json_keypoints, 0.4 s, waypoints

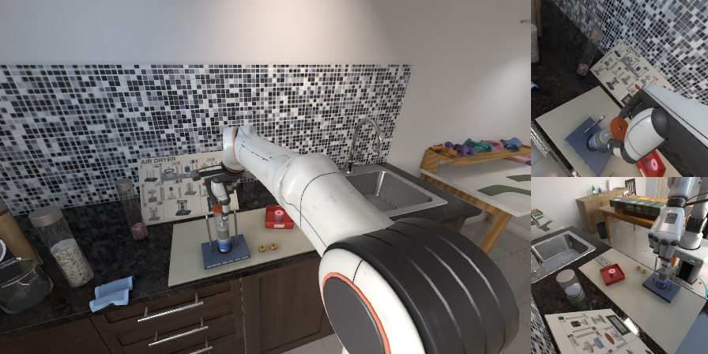R 635 145 192, 0 0 -100, 93 36 0, 26, tips 21 34 176, 22 99 178, 9 64 89, -15 61 79, -31 59 72. Camera 30 136 618, 86 -20 -46, -23 -97 0
{"arm": {"points": [635.4, 145.5, 311.8, 613.3, 136.9, 191.9, 656.7, 153.4, 191.7], "thumb": [21.2, 33.8, 176.1], "index": [22.0, 98.6, 177.8], "middle": [9.4, 64.5, 89.1], "ring": [-14.5, 61.2, 79.3], "little": [-31.3, 59.0, 71.9]}}

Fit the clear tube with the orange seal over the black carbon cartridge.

{"arm": {"points": [635.2, 145.5, 301.4, 620.2, 139.7, 181.5, 649.5, 150.8, 181.4], "thumb": [22.6, 47.7, 173.2], "index": [23.3, 85.5, 174.9], "middle": [9.4, 64.5, 89.0], "ring": [-14.8, 61.1, 79.3], "little": [-30.2, 58.6, 72.5]}}
